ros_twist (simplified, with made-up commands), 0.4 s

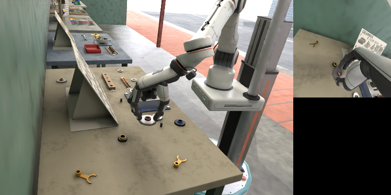R 572 447 118, 2 3 -100, 94 -34 0, 40, tips 20 36 177, 34 95 178, 9 101 177, -15 60 80, -31 59 72. Base. Camera 725 1117 534, -18 -87 -45, -98 16 9

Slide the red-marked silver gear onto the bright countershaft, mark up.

twist: {linear: {x: -0.050, y: -0.220, z: 0.040}, angular: {x: -0.01, y: 0.01, z: 0.01}}
gripper: {position: 0.026}
thumb: {thumb_x: 0.000, thumb_y: 0.000, thumb_z: 0.000}
index: {index_x: 0.000, index_y: 0.000, index_z: 0.000}
middle: {middle_x: 0.000, middle_y: 0.000, middle_z: 0.000}
ring: {ring_x: 0.000, ring_y: 0.000, ring_z: 0.000}
little: {little_x: 0.000, little_y: 0.000, little_z: 0.000}
cmd_vel: {linear: {x: 0.000, y: 0.000}, angular: {z: 0.000}}
